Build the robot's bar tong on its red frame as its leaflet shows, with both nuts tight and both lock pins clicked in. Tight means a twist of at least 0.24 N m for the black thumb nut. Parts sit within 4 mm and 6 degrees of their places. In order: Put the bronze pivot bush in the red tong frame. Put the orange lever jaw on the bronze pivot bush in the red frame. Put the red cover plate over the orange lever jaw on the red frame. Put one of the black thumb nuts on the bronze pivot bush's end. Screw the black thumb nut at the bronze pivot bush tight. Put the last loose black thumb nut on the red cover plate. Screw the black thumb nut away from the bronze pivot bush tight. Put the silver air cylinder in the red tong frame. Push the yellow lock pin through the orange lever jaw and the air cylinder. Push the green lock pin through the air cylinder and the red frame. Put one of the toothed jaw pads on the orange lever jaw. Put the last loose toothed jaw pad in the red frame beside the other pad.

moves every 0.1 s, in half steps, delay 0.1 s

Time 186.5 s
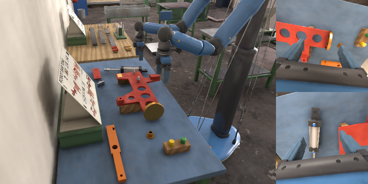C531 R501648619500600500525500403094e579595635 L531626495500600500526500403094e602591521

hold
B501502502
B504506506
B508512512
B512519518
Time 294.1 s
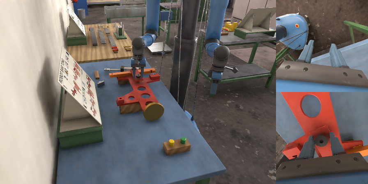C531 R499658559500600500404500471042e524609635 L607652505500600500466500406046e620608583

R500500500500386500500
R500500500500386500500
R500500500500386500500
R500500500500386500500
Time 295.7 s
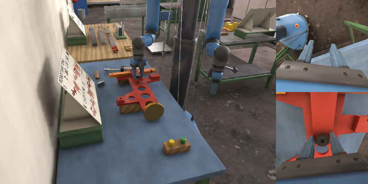C531 R499658559500600499577500564042e524609634 L608652506500600500466500406046e620608583

R501500502500384500500
R500500500498386501500
R500500500498386501500
R500500500500386500500
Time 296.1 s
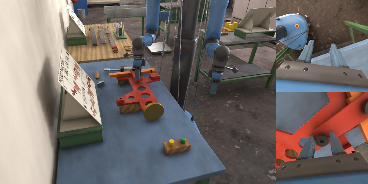C531 R499658559501600499500501600042e524609635 L607652506500600500466500406046e620608583

R500500500500386500500
R500500500498386501500
R500500500498412501500
R500498500500458500500
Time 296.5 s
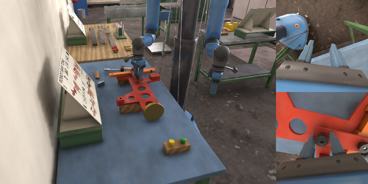C531 R499658559501600500424501565042e524609635 L607652505500600500466500406046e620608583

hold
hold
hold
R500500500500500500483
hold
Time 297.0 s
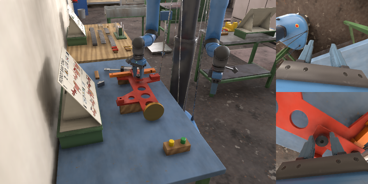C531 R499658559501600500418501557042e524609635 L607652506500600500466500406046e620608583

hold
hold
hold
hold
R498500501500528500500
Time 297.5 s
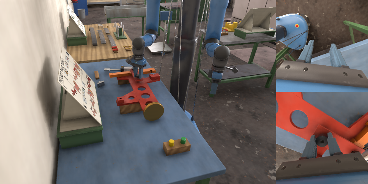C531 R499658559501600500418501557032e524609634 L608652506500600500466500406046e620608583

R498500501500574500490
R498500501500604500500
R500500500500614500500
R500500500500616500500
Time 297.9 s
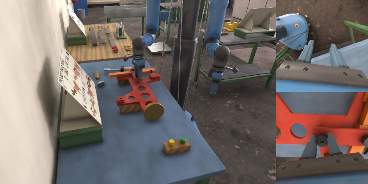C531 R499658559500600499475501597032e524609635 L608652506500600500466500406046e620608583

R500500500502614499500
R500500500502614499500
R500500500500614500500
R499500498500614500500
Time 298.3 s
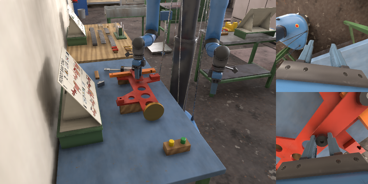C531 R500658559500600499559500581032e524609635 L608652506500600500466500406046e620608583

R499500498502614499500
R499500498500616500500
R499500498500616500500
R497500499500614500500
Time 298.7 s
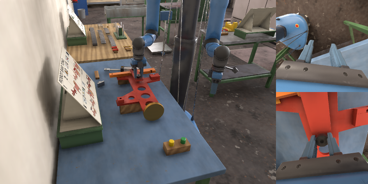C531 R500658559500600500600500505031e524609635 L608652506500600500466500406046e620608583

R497500499500614500500
R497500499500614500500
R497500499500614500500
R497500499500614500500
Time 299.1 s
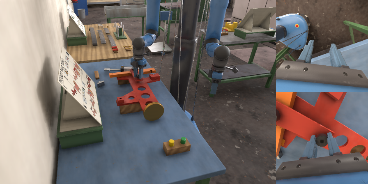C531 R500658559500600500568500427031e524609635 L608652506500600500466500406046e620608583

R497500499500616500500
R497498499500616500500
R497500499500614500500
R497500499500614500500
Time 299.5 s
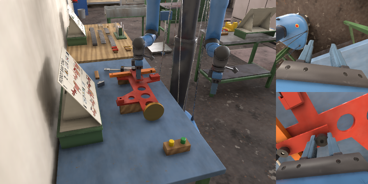C531 R499658559500600500486500401031e524609635 L608652506500600500466500406046e620608583

R497500499500614500500
R497500499499614498500
R497498499499616498500
R497498499500616500500
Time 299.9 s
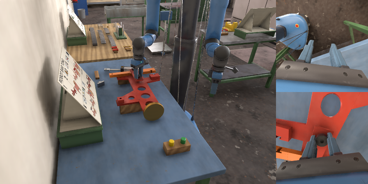C531 R499658559500600500414500449031e524609635 L608652506500600500466500406046e620608583

R497498499500614500500
R497498499500588500514
R497498499500542500511
hold
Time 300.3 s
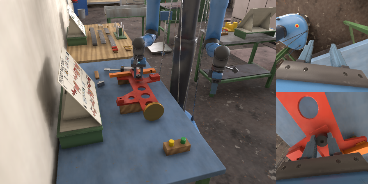C531 R499658559500600500400500508038e524609635 L608652506500600500466500406046e620608583

hold
R500500500500472500500
R500500500500426500500
R501500502500396500500
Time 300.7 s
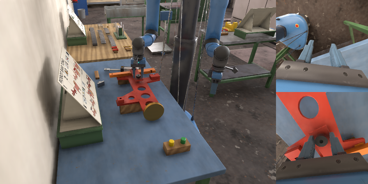C531 R499658559500600500402500482042e524609635 L607652506500600500466500406046e620608583

R501500502500386500500
R500500500500386500500
R500500500500386500500
R500500500500384500500
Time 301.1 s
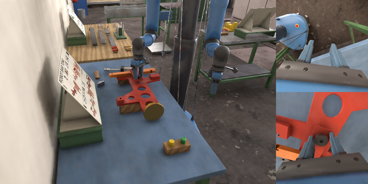C531 R499658559500600500451500413042e524609635 L608652506500600500466500406046e620608583

R500500500500386500500
R500498500500386500500
R500498500500386500500
R500500500500386500500
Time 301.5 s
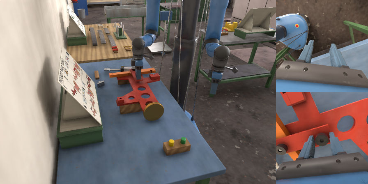C531 R499658559500600500537500407042e524609634 L608652506500600500466500406046e620608583

R500500500500386500500
R500500500500386500500
R501500502500384500500
R501500502498384501500
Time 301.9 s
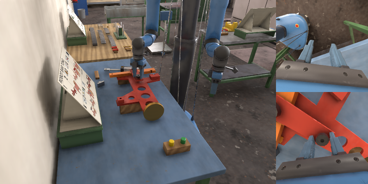C531 R499658559500600500595500470042e524609634 L607652506500600500466500406046e620608583

R500498500498386501500
R500498500500386500500
R500500500500386500500
R500500500500386500500
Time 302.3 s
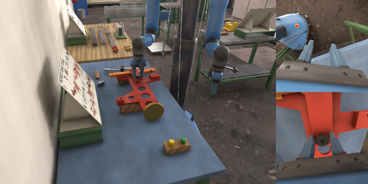C531 R499658559501600499584500555042e524609634 L608652506500600500466500406046e620608583

R500500500500386500500
R500500500498386501500
R500500500498386501500
R500500500500386500500
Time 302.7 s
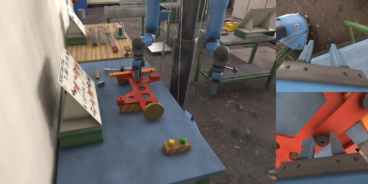C531 R499658559501600499511500599042e524609635 L607652506500600500466500406046e620608583

R500500500500386500500
R500498500498386501500
R500498500498386501500
R500500500500412500500
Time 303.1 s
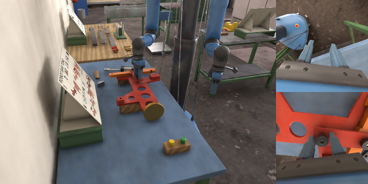C531 R499658559501600500430501571042e524609634 L607652505500600500466500406046e620608583

R500500500500458500500
hold
hold
R500500500500502500484
